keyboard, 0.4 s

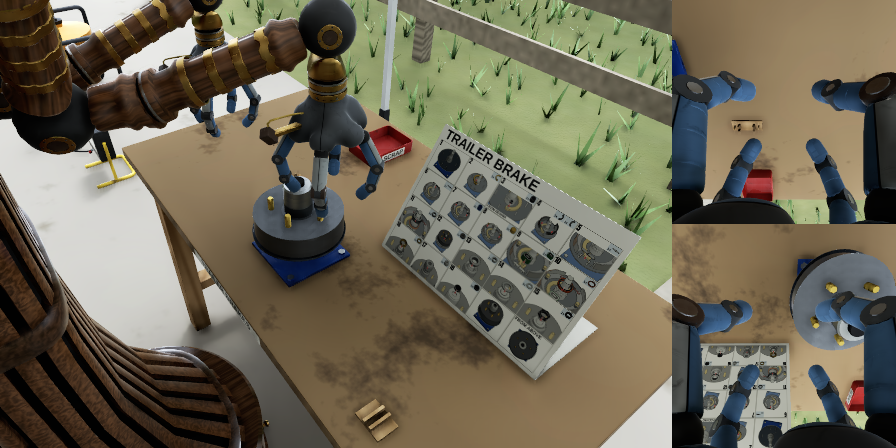R -12 546 716, 0 100 0, 16 0 99, 100, tips 0 -60 179, 59 0 179, 0 60 179, -59 0 179. L -260 598 1049, 0 100 0, -99 0 16, 89, tips 0 54 179, 54 0 179, 0 -55 179, -54 0 179. Base. Camera 797, 0 66 75, 100 0 0

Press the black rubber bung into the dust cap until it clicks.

R> d43 f2 s65
